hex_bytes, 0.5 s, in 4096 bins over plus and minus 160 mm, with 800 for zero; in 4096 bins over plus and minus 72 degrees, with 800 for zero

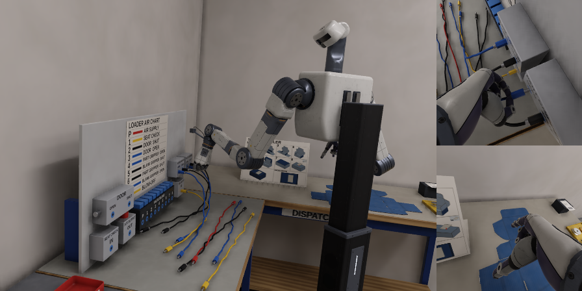R 674 346 2009, -23 93 28, 78 0 63, 72, tips 15 -12 123, 15 105 124, 6 43 74, -10 40 66, -22 39 60. L -90 424 1758, -23 85 48, 20 -44 88, 0, tips 18 -38 107, 20 -51 108, 7 -45 62, -10 -44 56, -22 -42 51. Base. Camera 574, 1 16 99, 100 -7 0

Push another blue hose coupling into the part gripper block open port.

8008008008008008004108008008008008008008008008008008008008008008008398187F7800800800FF98087C17CD8158327CD800800800800800800800800800800800800
